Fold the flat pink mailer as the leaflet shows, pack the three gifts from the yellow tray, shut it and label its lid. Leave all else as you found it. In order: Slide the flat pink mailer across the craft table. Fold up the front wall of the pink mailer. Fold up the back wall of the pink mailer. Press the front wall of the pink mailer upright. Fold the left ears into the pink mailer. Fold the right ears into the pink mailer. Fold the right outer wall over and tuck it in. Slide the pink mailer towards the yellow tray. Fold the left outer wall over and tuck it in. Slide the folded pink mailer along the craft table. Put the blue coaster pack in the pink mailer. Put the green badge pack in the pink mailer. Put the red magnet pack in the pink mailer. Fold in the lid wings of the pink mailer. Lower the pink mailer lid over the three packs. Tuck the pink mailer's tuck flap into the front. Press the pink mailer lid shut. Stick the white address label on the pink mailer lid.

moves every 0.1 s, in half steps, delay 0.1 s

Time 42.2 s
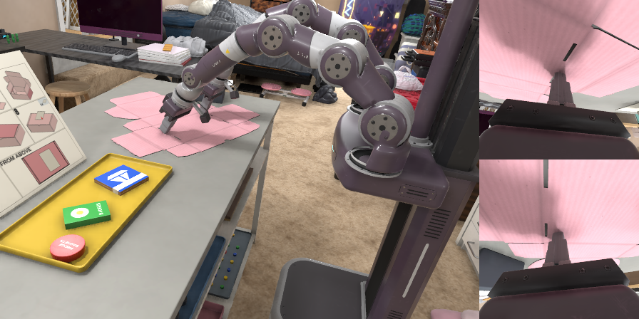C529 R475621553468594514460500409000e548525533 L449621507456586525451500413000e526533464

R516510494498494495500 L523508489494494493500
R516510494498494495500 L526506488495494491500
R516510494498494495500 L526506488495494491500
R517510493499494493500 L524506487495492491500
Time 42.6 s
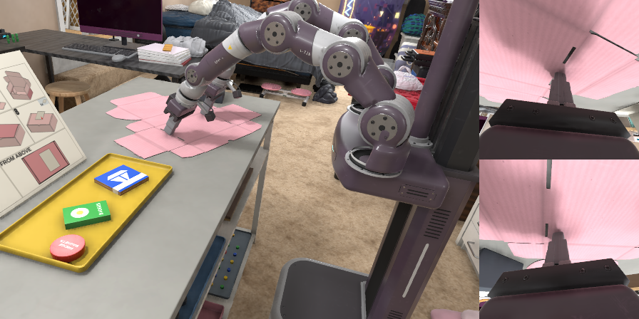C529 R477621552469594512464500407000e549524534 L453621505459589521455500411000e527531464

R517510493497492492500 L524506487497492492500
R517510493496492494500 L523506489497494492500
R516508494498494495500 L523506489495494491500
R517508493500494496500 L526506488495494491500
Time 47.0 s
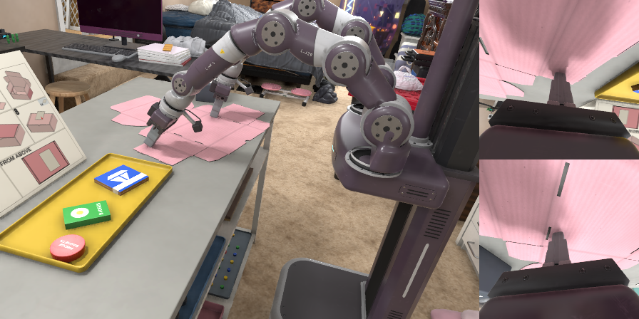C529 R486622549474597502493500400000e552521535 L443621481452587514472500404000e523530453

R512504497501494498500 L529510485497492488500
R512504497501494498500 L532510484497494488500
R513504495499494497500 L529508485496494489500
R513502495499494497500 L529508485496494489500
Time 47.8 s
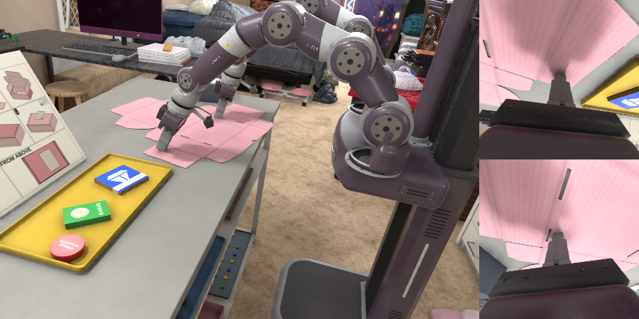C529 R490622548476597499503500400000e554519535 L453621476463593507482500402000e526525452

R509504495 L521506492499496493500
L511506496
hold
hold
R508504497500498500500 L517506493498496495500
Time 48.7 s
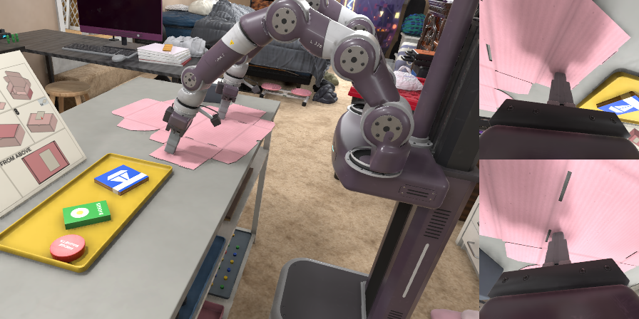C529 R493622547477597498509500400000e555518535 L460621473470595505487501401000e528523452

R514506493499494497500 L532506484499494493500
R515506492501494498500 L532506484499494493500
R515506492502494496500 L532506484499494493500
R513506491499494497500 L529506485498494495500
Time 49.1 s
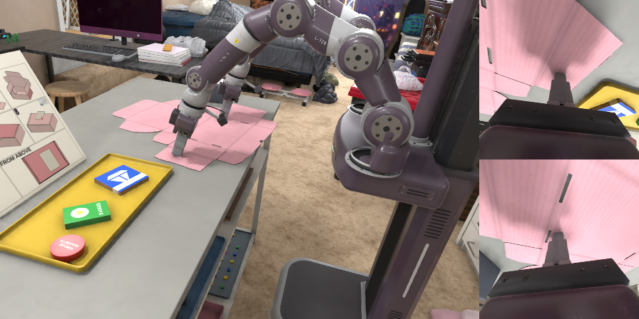C529 R495622546478598497513500401000e556517535 L465622471474596503491501400000e530520451

R513506491499496497500 L528504487498494495500
R514504489499496497500 L528506487499494493500
R514504489499494497500 L529504485498494495500
R513504491 L529504485498494495500
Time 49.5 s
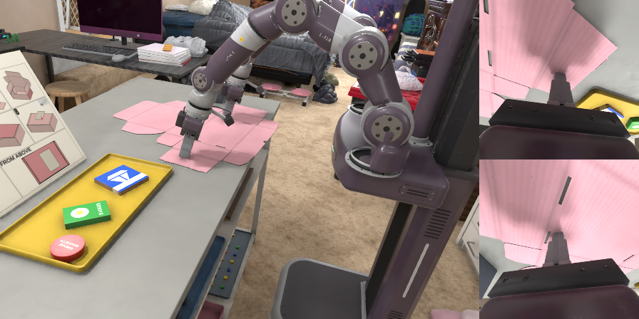C529 R497622544480598497517500401000e556516534 L471622468477597502495500400000e532518450

R513504491501496498500 L529504485500496496500
R513504491501496498500 L528504487500496496500
R513504491499496497500 L526504488500494496500
R512504488499496497500 L525504485500494496500
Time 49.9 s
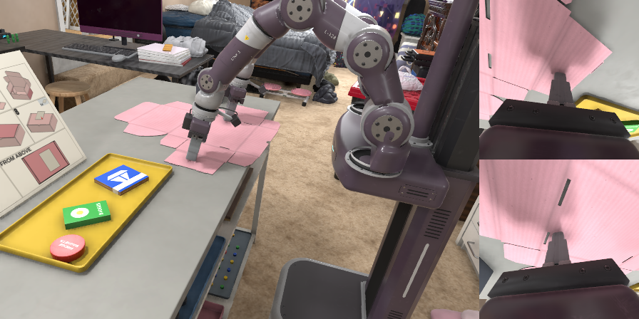C529 R499622543481598497520500402000e557516533 L476622466479598501499500400000e534516449

R510504487501496498500 L524504483500496496500
R511504485501496498500 L524504483500496496500
R512504484499496497500 L522504482498496495500
R511504481499496497500 L522506482498496495500
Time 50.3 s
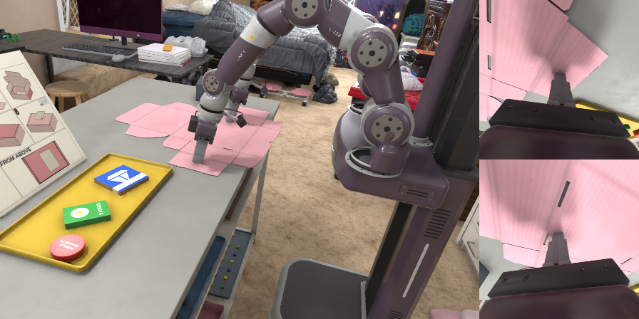C529 R501622541483598497523501403000e558515532 L481622463481598500502501400000e536514447

R509504480499496497500 L523504480500496496500
R509504480 L522506477500496496500
R510504478500496500500 L520506476498498495500
R508506477 L518506475498498495500
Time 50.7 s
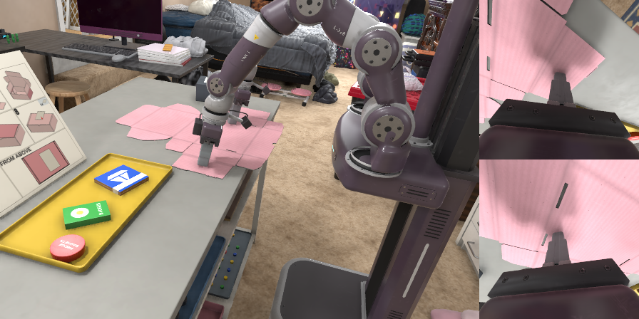C529 R503622537484599496526500403000e558514530 L484622459483599500505501400000e537512445

R508506477499498497500 L517506477500496496500
R508506477499498497500 L518506475
R508506477499496497500 L517506477499498497500
R505506485 L512506484499498497500
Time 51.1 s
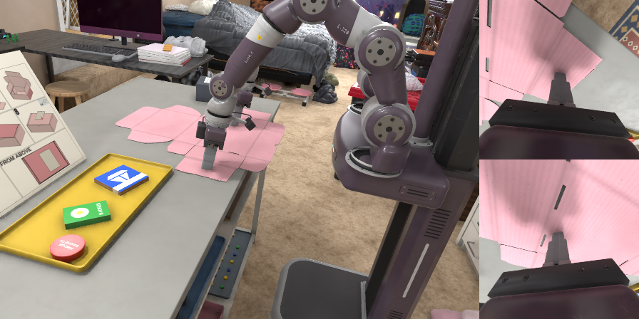C529 R505622533485599496528500404000e559513528 L488622455486599500507501400000e538511443

R502506492
hold
hold
L504486500498512504500
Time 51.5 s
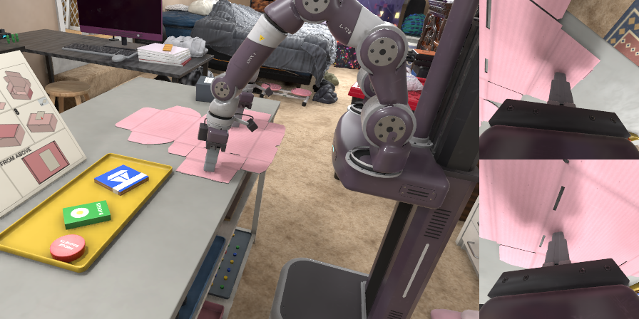C529 R505622532486599496530500405000e559513528 L489622453487599499508501400000e538511442

L508464506500526509500
L508448511502532510500
L509446513500532509500
L509450513500530509500
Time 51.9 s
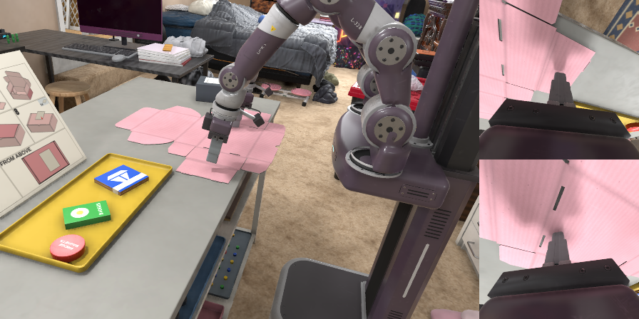C529 R505622531486599496530500405000e559513527 L491614455481598503489501401000e544506441

L510456511500528509500
L506474505502518505500
hold
L500498500500500500500
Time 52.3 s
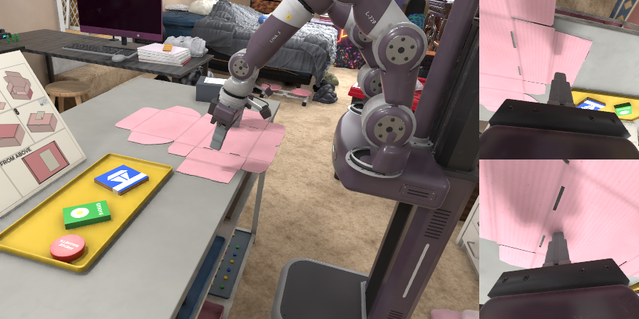C529 R505622531486599496530500405000e559513528 L492607456476597507473500404000e552501439

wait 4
L501500498
hold
hold
L503498499
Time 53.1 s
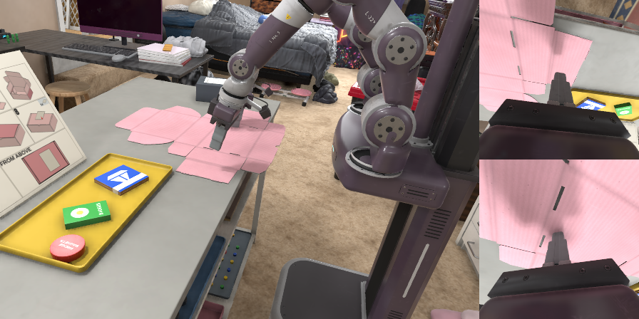C529 R505622531487599496530500405000e559513528 L492607456477597507473500404000e552501439

hold
hold
R499506497
R496506500 B498500500
R491506500 B495500500
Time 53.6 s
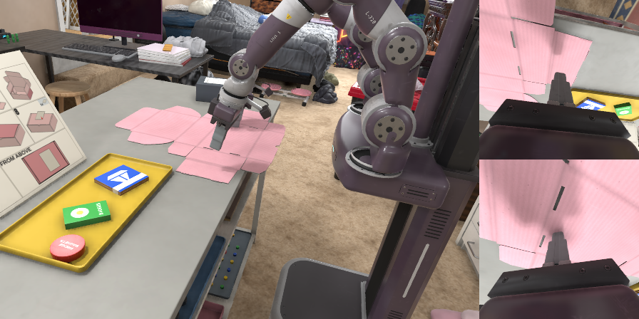C529 R505622531487599496530500405000e559513528 L492607456477597507473500404000e552501439

R486506502 B493500500
R483506503 B492500500
R479506503 B490500500
R476506504 B488500500
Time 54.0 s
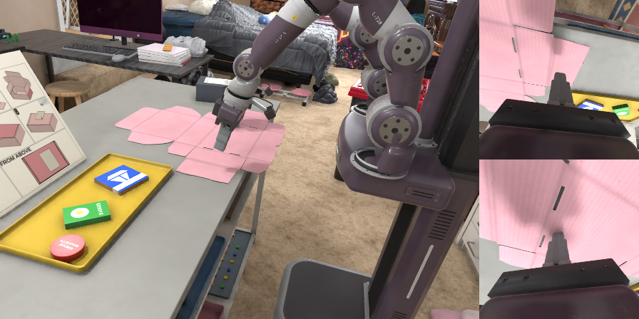C529 R505622531487599496530500405000e560515527 L495607455476597507473500404000e555501439

R473506505 B486500500
R472506507 B485500500
R472506507 B485500500
R472506507 B485500500
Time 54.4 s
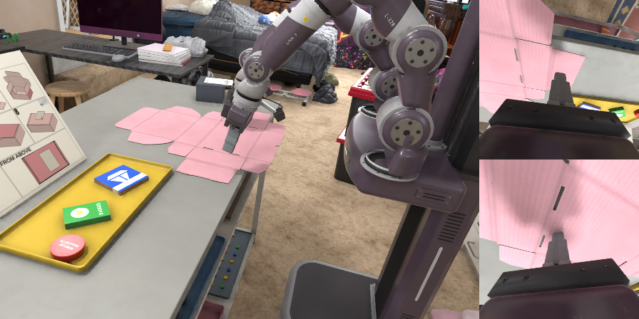C529 R505622531487599496530500405000e563517526 L501607454476597507473500404000e560501437

R472506507 B485500500
R473506505 B485500500
R475506506 B486500500
R478506505 B487500500
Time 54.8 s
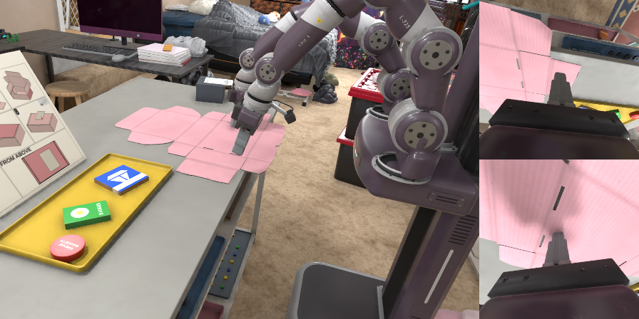C529 R505622531486599496530500405000e566521525 L507607452476597507473500404000e567501435

R482506505 B489500500
R486506502 B491500500
R488506501 B493500500
R493506501 B494500500
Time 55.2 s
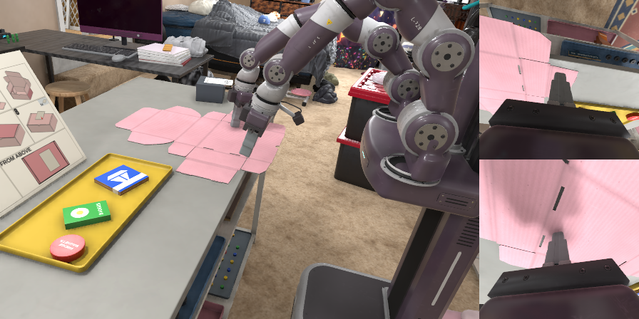C529 R506622531486599496530500404000e568524525 L512607451476597507473500404000e571501434

hold
R501506498
hold
hold
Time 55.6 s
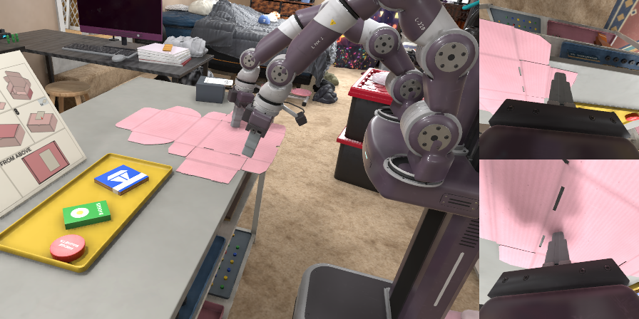C529 R506622531486599496530500404000e569525525 L513607450476597507473500404000e573501433

hold
R502498501500500500500 L502500501
L505504513503502504500
L513510537505506509500
L524518562508512515500
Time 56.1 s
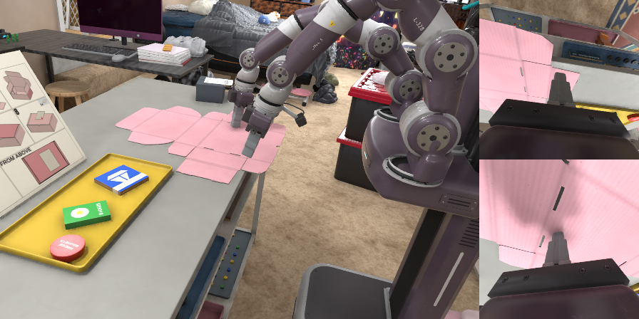C529 R506622531487599496530500404000e569525525 L513608453475596508472501404000e573501434

L537522582514516522500e510504529
Re497500501 L550522590517516526500e514500535
Re499504502 L562518589517518530500e519502540
Re500506500 L572510581516518532500e527506542
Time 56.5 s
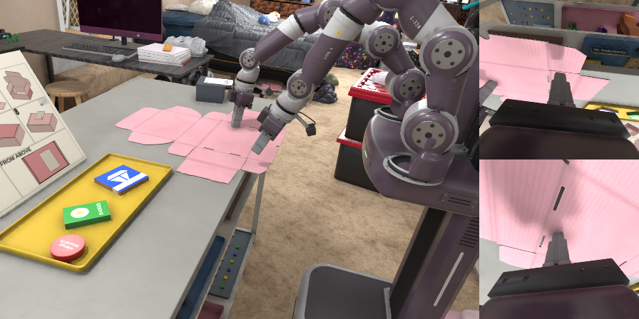C529 R506622531487599495530500404000e569524525 L521613470461590521461504408000e575501440

L577498567516518532500e531506537
L572490545517518530500
L560486527513518528500
L547484513509514522500
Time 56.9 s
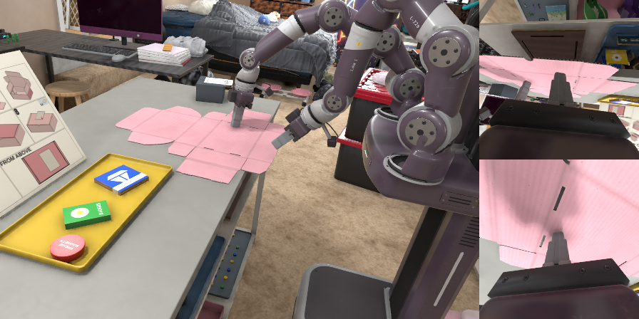C529 R506622531487599495530500404000e569525525 L537612482444575535448502414000e582502448

L532486507507510514500
L516492503
L506496501501502503500
L502498501
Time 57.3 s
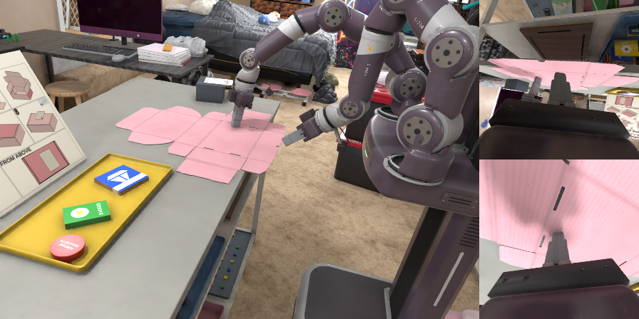C529 R506622531487599495530500404000e569525525 L542610484440569541443500418000e586503449

hold
hold
L503518499
L504536500
L503544499
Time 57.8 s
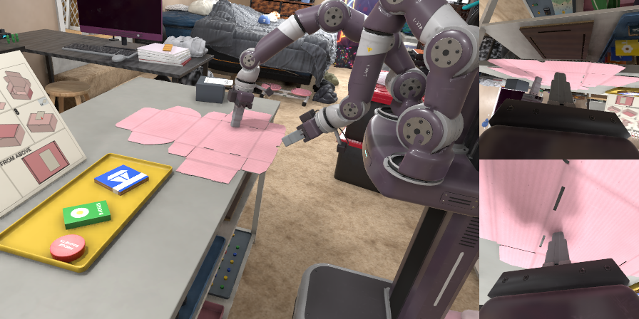C529 R506622531487599495530500404000e569525525 L542612484440568541443500418000e585504451

L501546498
L504546497
L501546498
L488546503
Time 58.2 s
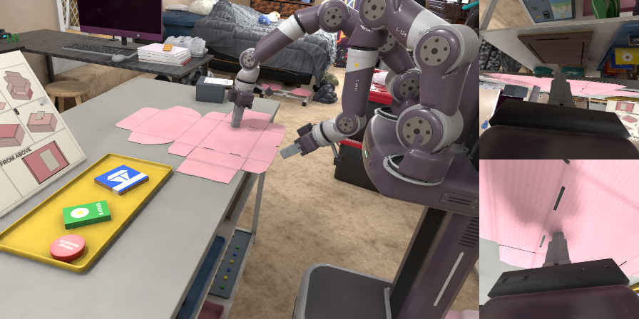C529 R506622531487599495530500404000e569525525 L542622484440568541443500418000e579514458

L475544506
L470524508
L468504507
L478484505
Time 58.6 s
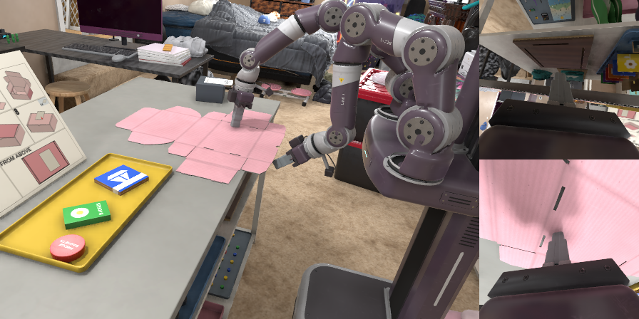C529 R506622531487599495530500404000e569524525 L537631485440568541443500418000e572523462

L490472502
L497472501
L499476502
L499476502
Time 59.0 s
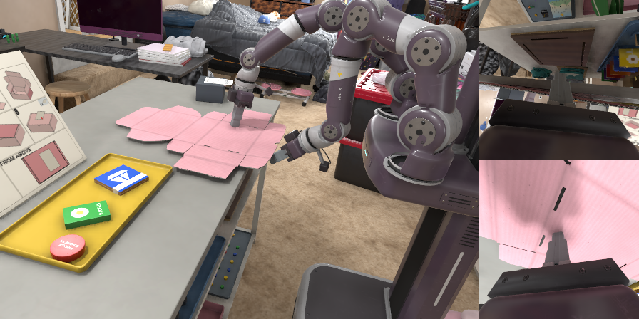C529 R506621531486599496530500404000e569524525 L534627486440568541443500418000e572519459

L499474502
L496476503
L495478502
L489478504
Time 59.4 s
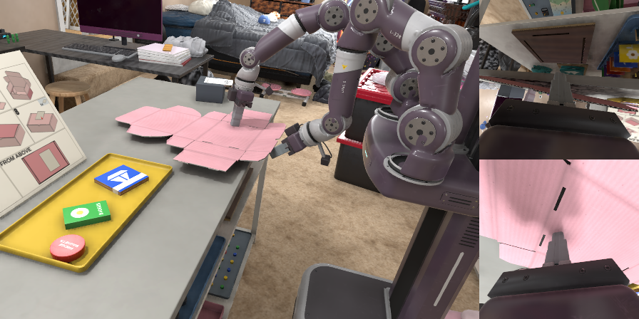C529 R506621531486599496530500404000e569524525 L534622486440568541443500418000e575514456

L488478506
L488478506
L488478507
R505510498 L484478510
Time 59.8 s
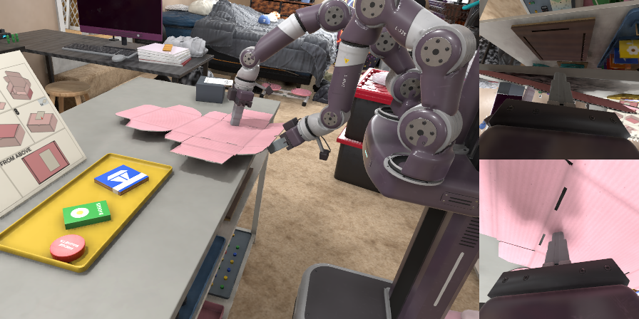C529 R505621531486599496529500404000e569524525 L532618486440569541443500418000e576511454

L482480509
L480484508
L482484509
L482486509
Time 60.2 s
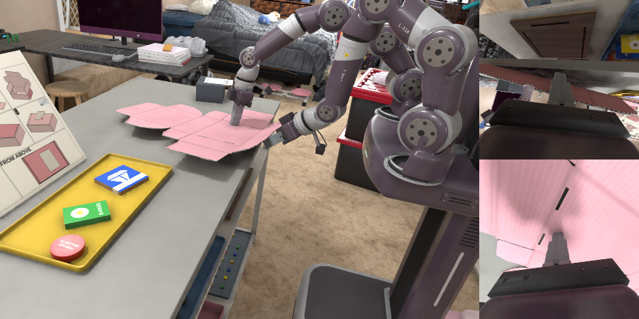C529 R505621531486599496529500404000e569524525 L528615487440568541443500418000e576508452

L480488510
L480492510
L481494507
L480494508
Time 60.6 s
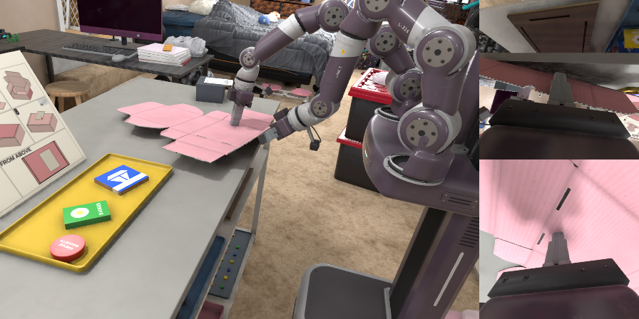C529 R505621531486599496529500404000e569524525 L524613489440568541443500418000e576508451

L480494510
L478496509
L478500509
L480502508
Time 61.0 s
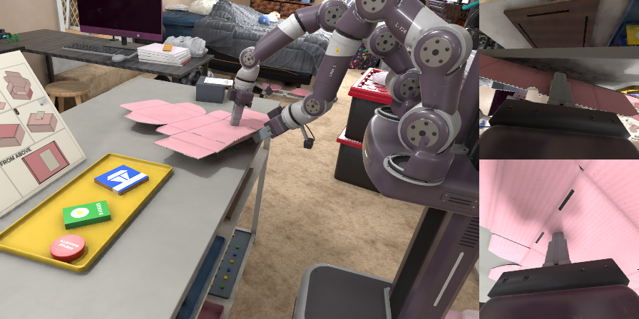C529 R505621531486599496530500404000e569524525 L520613490440569541443500418000e574508451

L483500507
L489498504
hold
hold
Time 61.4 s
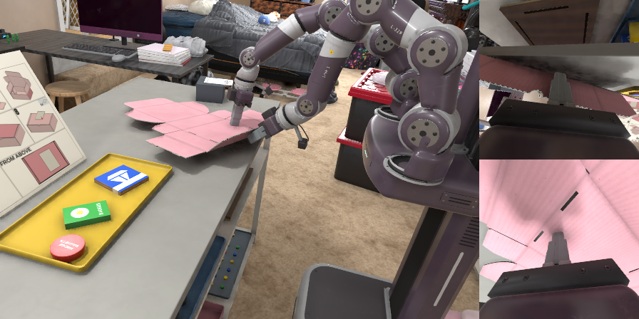C529 R505621531486599496530500404000e569524525 L517614491440569541443500418000e572510451

hold
L504502502
L507508499
L507510494
L508512493
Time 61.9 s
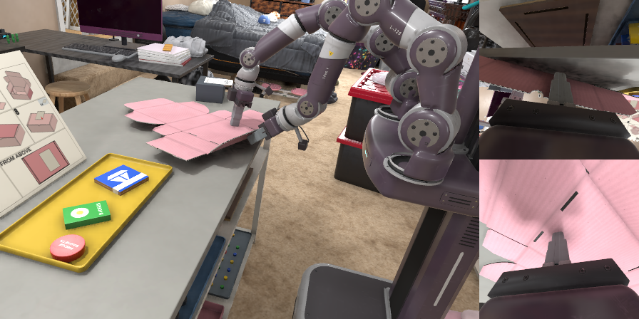C529 R505621531486599496530500404000e569524525 L517615491440569541443500418000e571511452

L509512491
R504504495 L511512492
R504496495 L512508488
R503488495 L514506485
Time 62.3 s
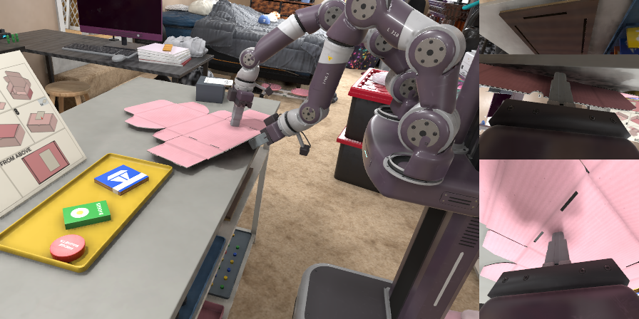C529 R505621531486599496530500404000e569524525 L519618489440568541443500418000e570513453

R503484495 L514504480
R497484492 L513504482
R486488478 L509502491
R476496462
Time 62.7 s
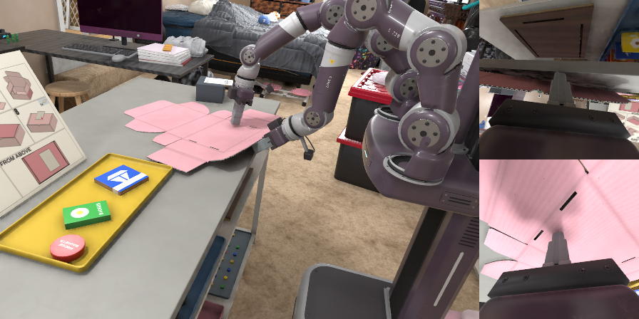C529 R505619530487599496530500404000e570523524 L522620485440568541443500418000e570513451

R469500454
R469502454 L503498499
R481506471 L503498499
R495510491
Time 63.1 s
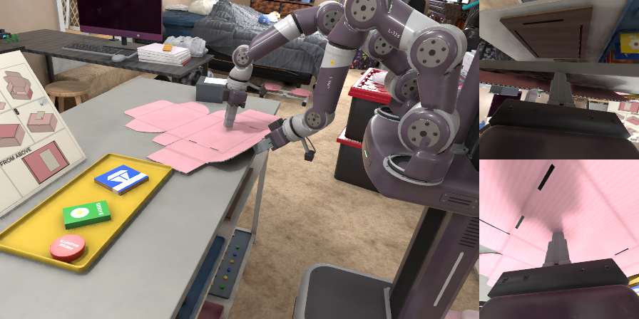C529 R499619521487599496530500404000e566527519 L522620485440568541443500418000e570513451

R502510501
R501510503
R502510501
R502510501
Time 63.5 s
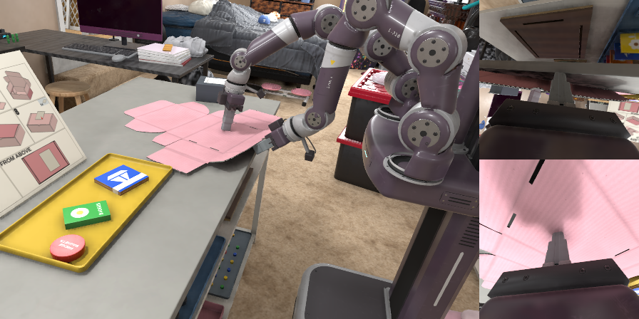C529 R498621520487599495530500404000e565529519 L522620485440568541443500418000e570513451

R502508501
hold
hold
L496490500
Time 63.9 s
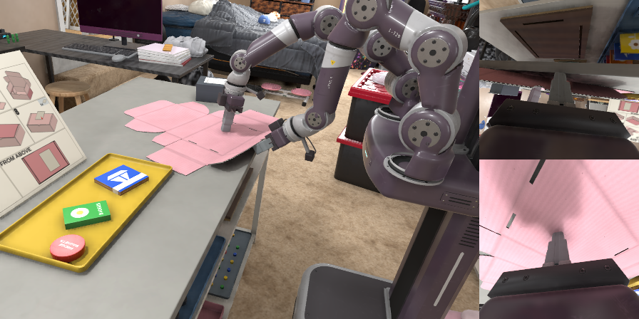C529 R498622520487599495530500404000e565529519 L522620485440568541443500418000e570513452

L491480500
L490478502
L488482506
L488482507
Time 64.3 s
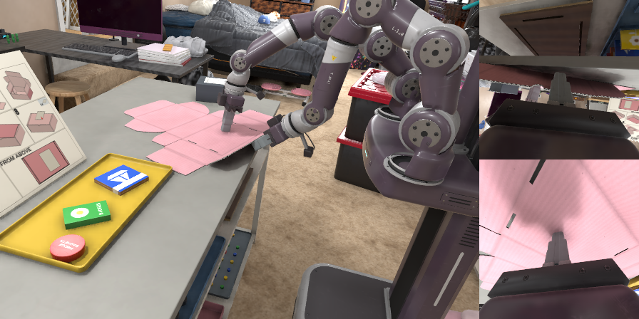C529 R498622520486599495530500404000e565530519 L520617485440568541443500418000e571511450

L487482509
L484484510
L484486510
L483486512
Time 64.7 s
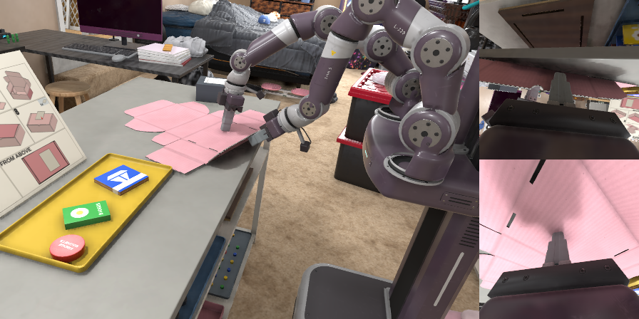C529 R498621520486599496530500404000e565529519 L518614487440569541443500418000e572509449

L482486514
L482488514
L482492514
L482492514
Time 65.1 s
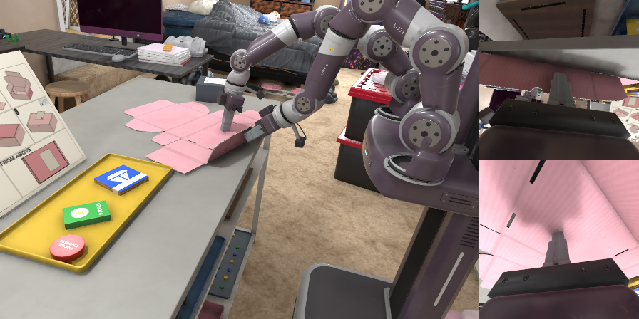C529 R498622520486599496530500404000e565529519 L514612489440569541443500418000e571509449

L482494514
L482494514
L482496514
L482500514
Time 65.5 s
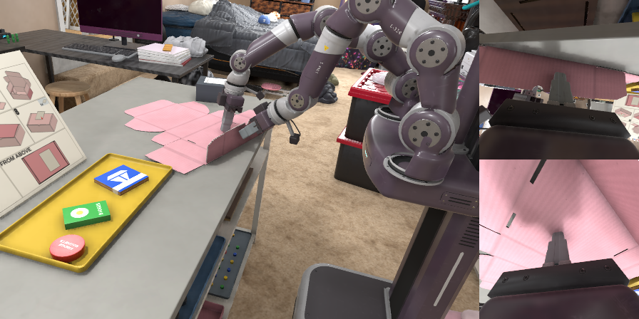C529 R497622520486599496530500404000e565530519 L510611492440569541443500418000e570509450

L481502511
L481504511
L484504510
L490504506
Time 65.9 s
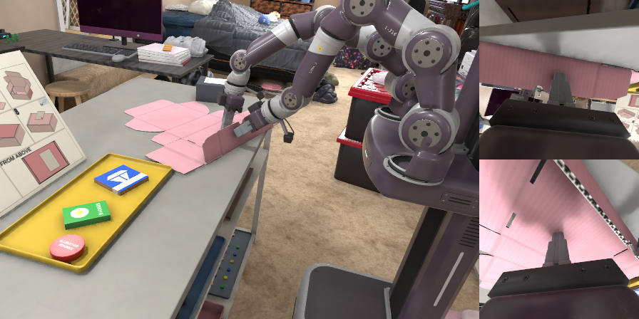C529 R497622520486599496530500404000e565530519 L506612494440569541443500418000e568511451

hold
hold
hold
L510496489
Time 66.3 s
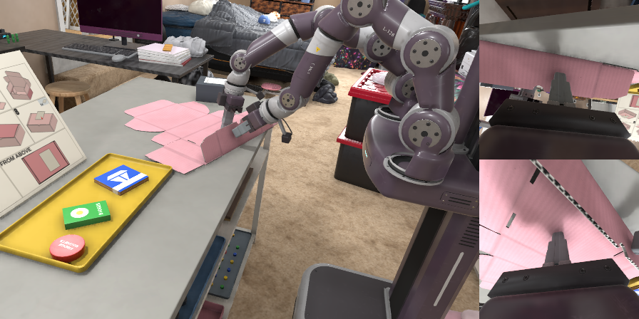C529 R497622520486599496530500404000e565530519 L506612495440568541443500418000e567512452

L521492479
L527492475
L525492476
L519492469
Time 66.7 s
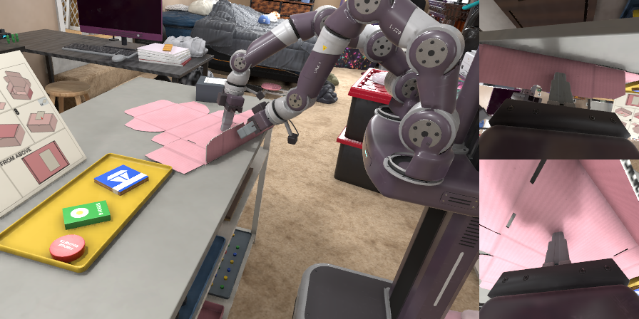C529 R497622520486599496530500404000e565530519 L510611491440568542443500418000e570509450

L513492459
L510490456
L509488458
L506492474
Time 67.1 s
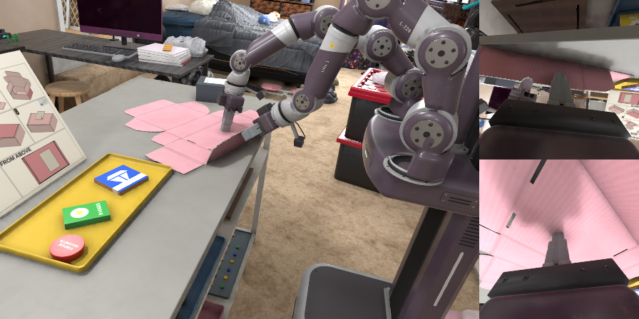C529 R497622520486599496530500404000e565529519 L513609482440568542443500418000e572506445

hold
hold
hold
L514498498
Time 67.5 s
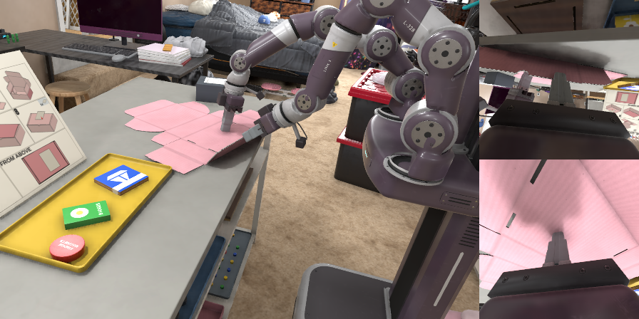C529 R498622520486599496530500404000e565529519 L513608480440568541443500418000e573505442

L527498495
L531498495
L532502498
L543520498
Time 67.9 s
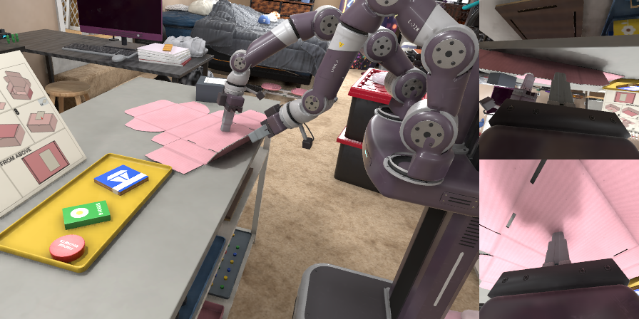C529 R498622520486599496530500404000e565530519 L518608479440568541443500418000e575504442

L549538499
L536538504
L520530509
L512526512
